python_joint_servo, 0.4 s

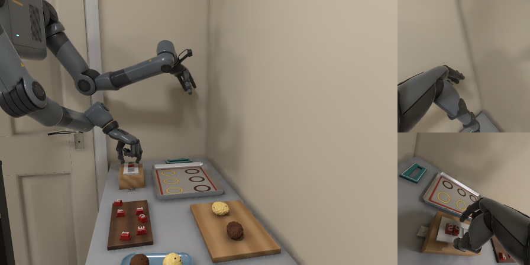R joints 21 -1 -80 69 -20 -80 103, 404 122 84, 5 -2 -100, 97 -23 5, 27, tips 17 14 123, 26 71 125, 6 44 74, -13 40 66. L joints 26 11 -11 87 -31 -90 96, 658 323 353, 41 7 -91, -17 -97 -15, 96, tips 17 13 122, 29 -106 123, 6 -107 125, -18 -107 121. Torso joints 945. Camera 548 -963 418, 11 97 -20, 99 -11 1
right.servo_j([0.358, -0.023, -1.398, 1.201, -0.357, -1.397, 1.797])
right.gripper.move(0.027)
right.move_thumb(0.017, 0.014, 0.123)
right.move_index(0.026, 0.071, 0.125)
right.move_middle(0.006, 0.044, 0.074)
right.move_ring(-0.013, 0.040, 0.066)
left.servo_j([0.446, 0.200, -0.188, 1.514, -0.539, -1.579, 1.678])
left.gripper.move(0.096)
left.move_thumb(0.017, 0.013, 0.122)
left.move_index(0.029, -0.106, 0.123)
left.move_middle(0.006, -0.107, 0.125)
left.move_ring(-0.018, -0.107, 0.121)
torso.move(0.945)

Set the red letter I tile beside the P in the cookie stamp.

right.servo_j([0.252, 0.330, -1.356, 1.609, -0.478, -1.361, 1.874])
right.gripper.move(0.018)
right.move_thumb(0.017, 0.022, 0.123)
right.move_ring(-0.013, 0.040, 0.067)
left.servo_j([0.445, 0.199, -0.188, 1.515, -0.540, -1.579, 1.678])
left.move_index(0.029, -0.106, 0.124)
